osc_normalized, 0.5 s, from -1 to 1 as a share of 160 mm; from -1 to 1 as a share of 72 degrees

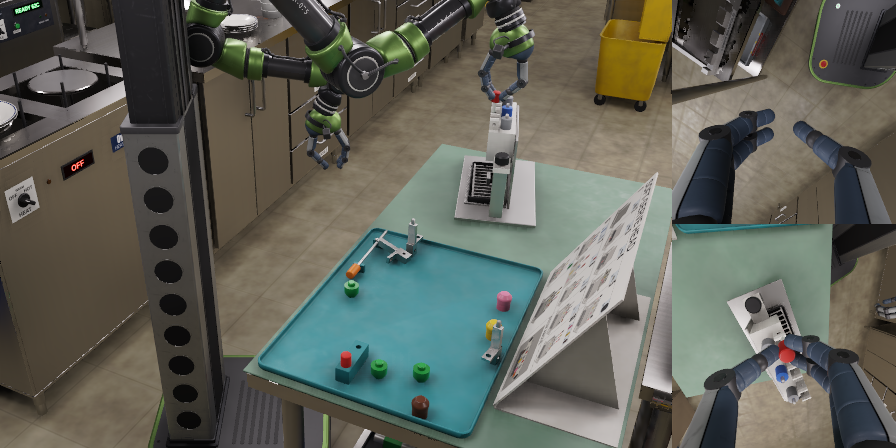R 608 8 1184, -13 7 -99, -87 46 15, 6, tips 0 -12 145, 12 9 146, -12 13 146. L 250 228 910, 19 1 -98, -98 -4 -19, 20, tips 0 19 145, 12 -18 147, -12 -18 147. Base. Camera 260 -1524 1772, 0 86 -51, 100 0 0

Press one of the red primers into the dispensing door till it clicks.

[0.216, 0.378, -0.006, 0.002, 0.005, 0.142, 1.00, 0.000, 0.000, 0.000, 0.000, 0.000, 0.000, 0.000, 0.000, 0.000, 0.000, 0.000, 0.000, 0.000, 0.000, 0.000, 0.67, 0.000, 0.000, 0.000, 0.000, 0.000, 0.000, 0.000, 0.000, 0.000, 0.000, 0.000, 0.000]
